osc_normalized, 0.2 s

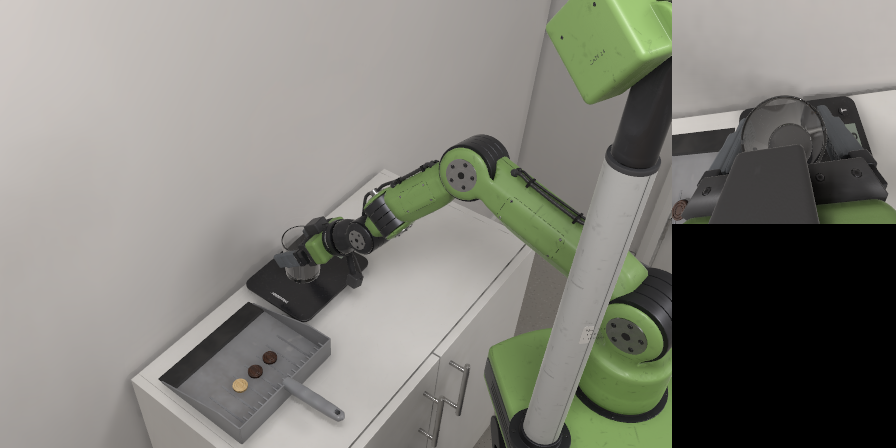R 458 476 91, 53 58 -62, 74 -68 0, 83. Camera -602 514 1128, 73 -8 -68, -11 -99 0

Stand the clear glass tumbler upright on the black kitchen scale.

[-0.010, 0.003, -0.058, 0.000, 0.000, 0.000, -0.56]
